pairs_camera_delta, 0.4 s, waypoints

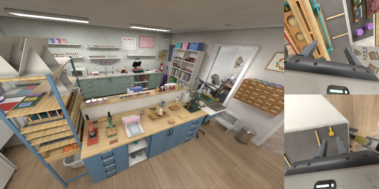R 1507 -111 2616, -13 77 62, 89 -19 42, 30. L 1476 -57 2259, -12 95 27, -99 -14 4, 90. Base. Camera 1199, 5 -87 -49

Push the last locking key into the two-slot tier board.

R: position x=-1 y=+5 z=+5 rotation rx=-0.1 ry=+0.1 rz=-0.2 | L: position x=-70 y=+51 z=-132 rotation rx=-6.9 ry=+23.0 rz=+16.0 | base forward=+0 left=+0 turn_left=+0.0
